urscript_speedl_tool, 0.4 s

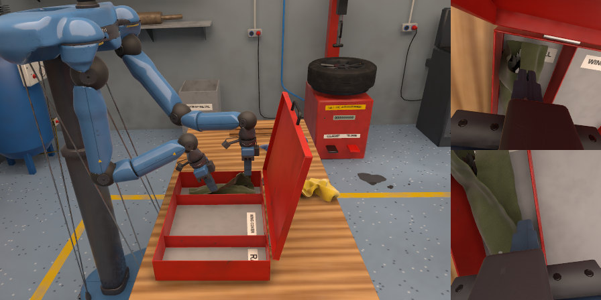R -80 760 1160, 37 93 4, -3 6 -100, 0. L 62 726 1217, 0 100 -5, -3 -5 -100, 1. Base. Camera 834, -2 45 89, 100 4 0

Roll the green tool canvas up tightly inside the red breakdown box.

speedl(in_tool([0.040, 0.008, 0.075, -0.28, -0.05, -0.11]), a=5) # right
rq_move(254) # right
speedl(in_tool([0.000, 0.000, 0.000, 0.00, 0.00, 0.00]), a=5) # left
rq_move(255) # left
set_base([0.000, 0.000, 0.000])
